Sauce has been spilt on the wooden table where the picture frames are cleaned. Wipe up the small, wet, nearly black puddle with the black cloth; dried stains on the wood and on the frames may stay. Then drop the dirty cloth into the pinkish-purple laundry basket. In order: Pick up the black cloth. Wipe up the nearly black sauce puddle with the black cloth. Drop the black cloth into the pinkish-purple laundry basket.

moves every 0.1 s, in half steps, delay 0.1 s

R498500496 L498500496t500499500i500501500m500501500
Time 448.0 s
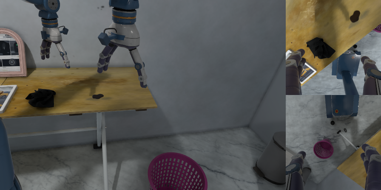C533 R490564372500600501415499552126t500425646i512574647m488574647e446491300 L412590446499600499585500447126t500575645i512426647m488426647e371502378

L488502499500502500500t500489500i500511500m500511500
L473512499500504500500t500490504i500508503m500508503
L460522499500506500500t500497500i500504500m500504500
L454528500500508500500t500499499i500503499m500503499
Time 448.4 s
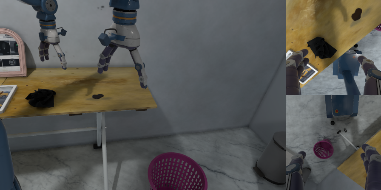C533 R490564371500600501415499552126t500425646i512574647m488574647e446491300 L409593446499600499583500445116t500567647i512434648m488434648e369502379

L452534500502510501500t500501497i500501498m500501498
L453540499502512501500t500499499i500502499m500502499
L453546499502512501500t500497500i500501500m500501500
L457548500502512501500t500482503i500514502m500514502
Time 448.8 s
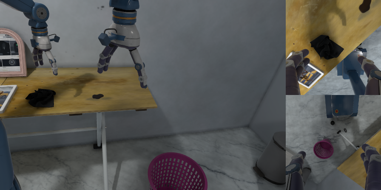C533 R490564371500600501415499552126t500425646i512574647m488574647e446491300 L399601447499600499579500438114t500567645i512436647m488436647e361503382

L463552499500510500500t500497500i500501500m500501500
L467554497500508500500t500488501i500510501m500510501
L471552498502506501500t500507498i500494499m500494499
L475550496502504501500
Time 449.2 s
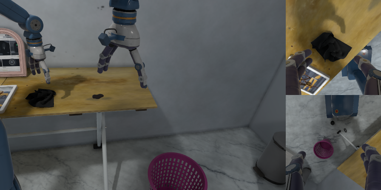C533 R490564371500600501415499552126t500425646i512574647m488574647e446491300 L392613447499600499574500433097t500557647i512443648m488443648e354507387

L481546495502504501500
L487542497
L491528498
L494510498500500500500t500501500
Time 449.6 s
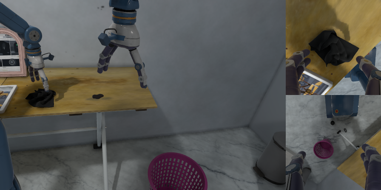C533 R490564371500600501415499552126t500425646i512574647m488574647e446491300 L389623447499600500572501431109t500563646i512437647m488437647e353511391

L495498496
hold
hold
hold
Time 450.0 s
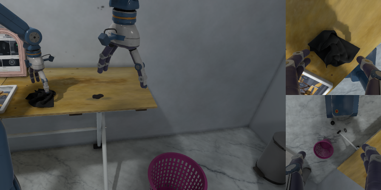C533 R490564371500600501415499552126t500425646i512574647m488574647e446491300 L389624447499600500572500430110t500564646i512437647m488437647e353512392

hold
L494496495
hold
L494496495
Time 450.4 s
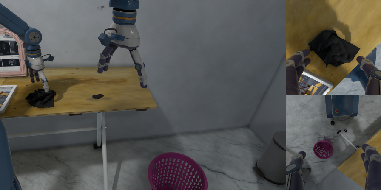C533 R490564371500600501415499552126t500425646i512574647m488574647e446491300 L389623447499600500572500430110t500564646i512437647m488437647e353512392

hold
hold
hold
L495502496
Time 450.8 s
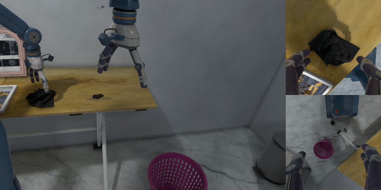C533 R490564371500600501415499552126t500425646i512574647m488574647e446491300 L389623447499600500572500430110t500564646i512437647m488437647e352512392

L495508496
L495510496
L495508496
L497508495
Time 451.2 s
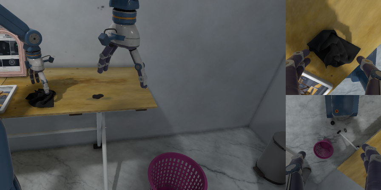C533 R490564371500600501415499552126t500425646i512574647m488574647e446491300 L389625447499600500572500430110t500564646i512437647m488437647e353513393

L497510495
L495510496499500502500
L495508496
L495508496
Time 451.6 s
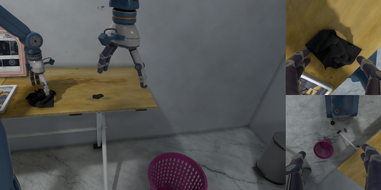C533 R490564371500600501415499552126t500425646i512574647m488574647e446491300 L390628446498600499572500430110t500564646i512437647m488437647e354514394

L495508496
L494510495
L495510496
L495508496
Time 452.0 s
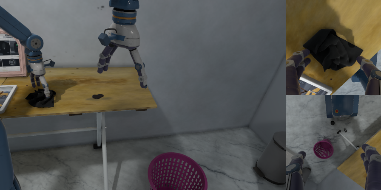C533 R490564371500600501415499552126t500425646i512574647m488574647e446491300 L390630446498600499572500430110t500564646i512437647m488437647e355515395

L495508496
L495510496
L495510496
L495508496
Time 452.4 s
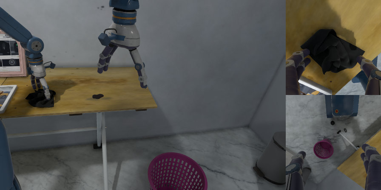C533 R490564371500600501415499552126t500425646i512574647m488574647e446491300 L390633446498600499572500430110t500564646i512437647m488437647e356516396

L495508496
L495508496
L495508496
L494508498
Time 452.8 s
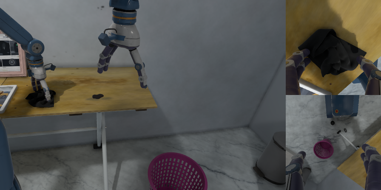C533 R490564371500600501415499552126t500425646i512574647m488574647e446491300 L390635446498600499572500430110t500564646i512437647m488437647e357517396

L494508498
L494508498
L495506496
L495504496
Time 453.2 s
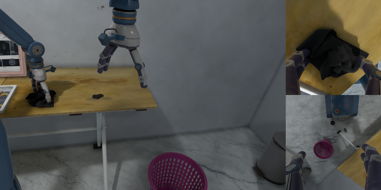C533 R490564371500600501415499552126t500425646i512574647m488574647e446491300 L390637446498600499572500430110t500564646i512437647m488437647e357519397

L495504496
L495504496
L495506496
L492506497
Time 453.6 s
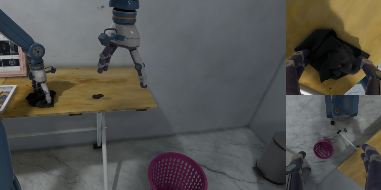C533 R490564371500600501415499552126t500425646i512574647m488574647e446491300 L390639446498600499572500430110t500564646i512437647m488437647e358519398

L492504497
L494504495
L495506496
R497500498 L495498496500500500500
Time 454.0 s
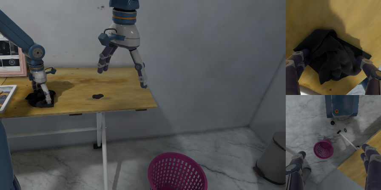C533 R490564371500600501415499552126t500425646i512574647m488574647e446491300 L390639446498600499572501430111t500564646i512437647m488437647e358520398

Lm500501500
hold
hold
R498498496 Li500501500
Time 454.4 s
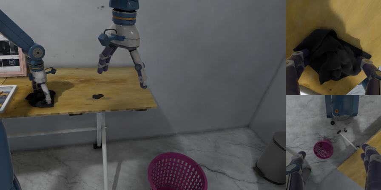C533 R490564371500600501415499552126t500425646i512574647m488574647e446491300 L390639446498600500572501430111t500564646i512437647m488437647e358520398

hold
Lt500496500i500503500m500504500
L494500498t500495500i500505500m500505500
Lm500505500
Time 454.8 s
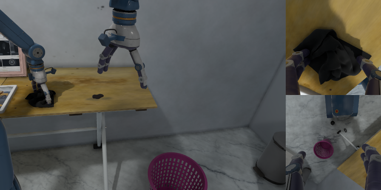C533 R490564371500600501415499552126t500425646i512574647m488574647e446491300 L390639446498600499572501430108t500563646i512438647m488438646e358520398

L495502496t500497500i500505500m500506500
Li500505500m500506500
Lt500498500i500506500m500506500
Lt500503500i500506500m500507501
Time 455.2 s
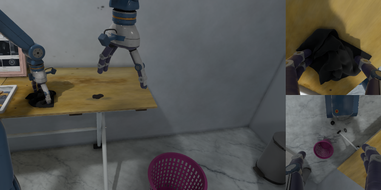C533 R490564371500600501415499552126t500425646i512574647m488574647e446491300 L390640446498600500572501430100t500559646i512442646m488442646e358520398

L494502495i500506501m500507501
Li500507501m500507501
L495502496
L495504496498498499500m500506500
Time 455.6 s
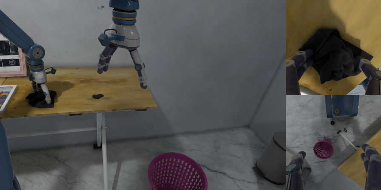C533 R490564371500600501415499552126t500425646i512574647m488574647e446491300 L390640446498600500571501430098t500562646i512447647m488446646e358520398

Li500505500m500506500
L495502496
Li500505500m500507501
Li500506500m500507501
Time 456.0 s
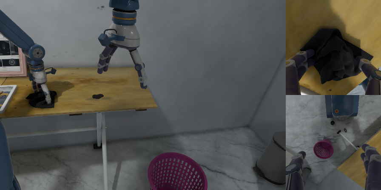C533 R490564371500600501415499552126t500425646i512574647m488574647e446491300 L390640446498600500572501431096t500562646i512449646m488449646e358520398

hold
Li500506501m500506501
Li500506500
Lm500505500
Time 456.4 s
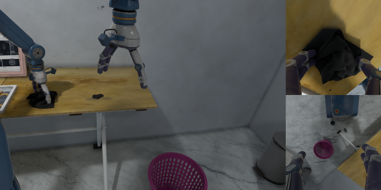C533 R490564371500600501415499552126t500425646i512574647m488574647e446491300 L390639446498600500572501431092t500562646i512453646m488452646e358520398

L494504495i500505500m500501500
Li500505500
L494502495i500505501
Li500505501
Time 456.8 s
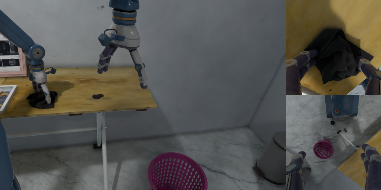C533 R490564371500600501415499552126t500425646i512574647m488574647e446491300 L390640446498600500572501430090t500562646i512457646m488453646e358520398

Li500505500
Li500505500
hold
Li500505500
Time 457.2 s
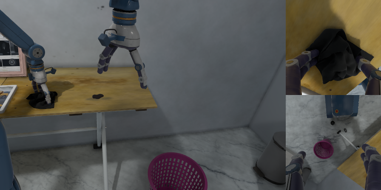C533 R490564371500600501415499552126t500425646i512574647m488574647e446491300 L390639446498600500572501430089t500562646i512459646m488453646e358520398

Li500505500
Li500505500
Li500505500
Li500505500
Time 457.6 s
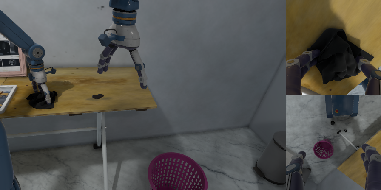C533 R490564371500600501415499552126t500425646i512574647m488574647e446491300 L390639446498600500572501430087t500562646i512462646m488453646e358520398

Li500505500
Lt500487500i500503500m500504500
Lt500471499i500513498m500516499
Lt500457495i500524494m500527497
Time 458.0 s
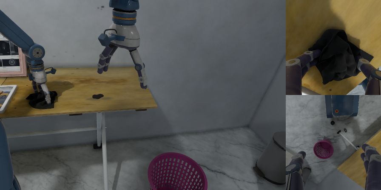C533 R490564371500600501415499552126t500425646i512574647m488574647e446491300 L390639446498600500572501430084t500560646i512464646m488454646e358520398

L495504496t500458491i500529492m500531495
Lt500465488i500529491m500530493
Lt500475489i500525492m500526492
Lt500482492i500521494m500520494
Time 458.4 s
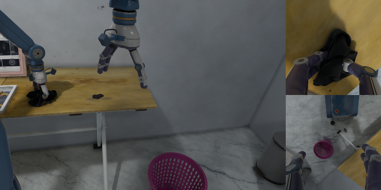C533 R490564371500600501415499552126t500425646i512574647m488574647e446491300 L390640446498600499572501431008t500513639i512490640m488487641e358520399

L494500498t500482493i500522494m500515496
Lt500481492i500522492m500514496
L495502496t500479490i500523490m500514495
Lt500477488i500524489m500515493
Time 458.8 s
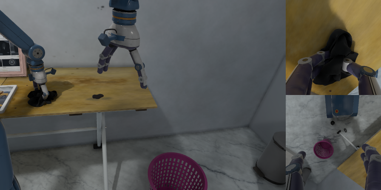C533 R490564371500600501415499552126t500425646i512574647m488574647e446491300 L390640446499600499572500431005t500515641i512493644m488493642e358520399

Lt500476488i500524489m500515493
Lm500515493
Li500524488
Lt500475487i500525488m500516492
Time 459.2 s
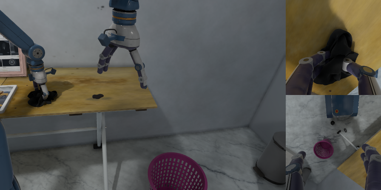C533 R490564371500600501415499552126t500425646i512574647m488574647e446491300 L390640446499600500572501431004t500515642i512494644m488494643e358520399

hold
hold
L494502495t500474486i500525487
hold
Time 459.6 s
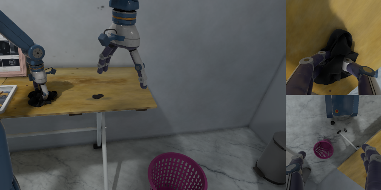C533 R490564371500600501415499552126t500425646i512574647m488574647e446491300 L390640446499600500572501431004t500515642i512494645m488494643e358520399

hold
hold
hold
hold
